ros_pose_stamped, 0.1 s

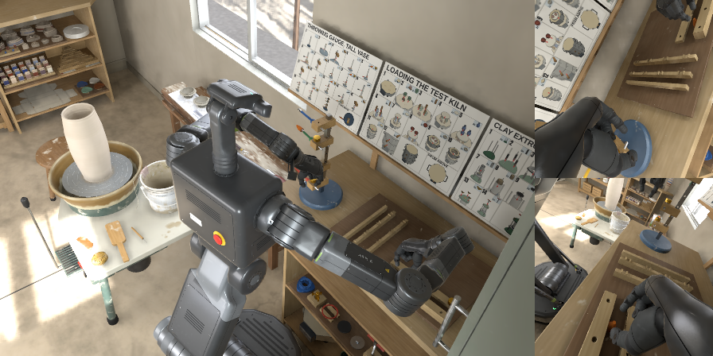R 365 -412 75, -26 6 -97, 19 98 1, 15, tips 15 25 124, 15 68 125, 6 43 74, -10 41 66, -21 39 60. L 361 -12 192, 12 14 -98, -76 65 0, 16, tips 15 -25 125, 15 -69 126, 7 -43 74, -10 -40 66, -21 -39 59. Base. Camera -620 -736 1315, 54 51 -67, 69 -73 0
right_pose: {position: {x: 0.3651, y: -0.4120, z: 0.0750}, orientation: {x: -0.093, y: -0.987, z: -0.016, w: 0.131}}
right_gripper: {position: 0.0152}
right_thumb: {thumb_x: 0.0151, thumb_y: 0.0253, thumb_z: 0.1244}
right_index: {index_x: 0.0152, index_y: 0.0676, index_z: 0.1252}
right_middle: {middle_x: 0.0061, middle_y: 0.0433, middle_z: 0.0742}
right_ring: {ring_x: -0.0096, ring_y: 0.0405, ring_z: 0.0661}
right_little: {little_x: -0.0215, little_y: 0.0392, little_z: 0.0597}
left_pose: {position: {x: 0.3614, y: -0.0123, z: 0.1919}, orientation: {x: -0.418, y: 0.903, z: 0.040, w: 0.086}}
left_gripper: {position: 0.0159}
left_thumb: {thumb_x: 0.0148, thumb_y: -0.0250, thumb_z: 0.1245}
left_index: {index_x: 0.0148, index_y: -0.0685, index_z: 0.1257}
left_middle: {middle_x: 0.0066, middle_y: -0.0434, middle_z: 0.0739}
left_ring: {ring_x: -0.0097, ring_y: -0.0400, ring_z: 0.0659}
left_little: {little_x: -0.0213, little_y: -0.0392, little_z: 0.0594}
base: {forward: 0.0000, left: 0.0000, turn_left: 0.000}

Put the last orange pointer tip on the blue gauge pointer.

right_pose: {position: {x: 0.3639, y: -0.4152, z: 0.0696}, orientation: {x: -0.088, y: -0.988, z: -0.012, w: 0.130}}
right_gripper: {position: 0.0154}
right_thumb: {thumb_x: 0.0154, thumb_y: 0.0250, thumb_z: 0.1243}
right_index: {index_x: 0.0150, index_y: 0.0680, index_z: 0.1253}
right_middle: {middle_x: 0.0060, middle_y: 0.0433, middle_z: 0.0743}
right_ring: {ring_x: -0.0096, ring_y: 0.0405, ring_z: 0.0662}
right_little: {little_x: -0.0213, little_y: 0.0394, little_z: 0.0597}
left_pose: {position: {x: 0.3616, y: -0.0117, z: 0.1926}, orientation: {x: -0.419, y: 0.903, z: 0.039, w: 0.085}}
left_gripper: {position: 0.0160}
left_thumb: {thumb_x: 0.0148, thumb_y: -0.0251, thumb_z: 0.1245}
left_index: {index_x: 0.0148, index_y: -0.0674, index_z: 0.1257}
left_middle: {middle_x: 0.0066, middle_y: -0.0435, middle_z: 0.0742}
left_ring: {ring_x: -0.0097, ring_y: -0.0400, ring_z: 0.0661}
left_little: {little_x: -0.0208, little_y: -0.0387, little_z: 0.0594}
